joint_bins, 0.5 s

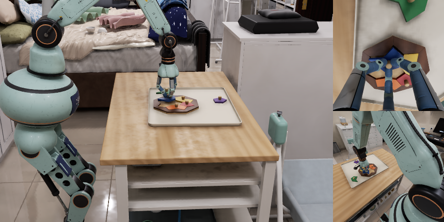R joints -5 38 105 -4 29 21, 473 37 42, 1 -2 -100, 98 -22 2, 9, tips 0 -12 146, 11 7 146, -11 7 145. Torso joints 275. Base. Camera 368 -1632 661, 5 92 -39, 100 -5 1

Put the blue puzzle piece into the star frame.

128 131 128 128 126 129 0 128 128 128 128 128 128 128 128 128 128 128 128 128
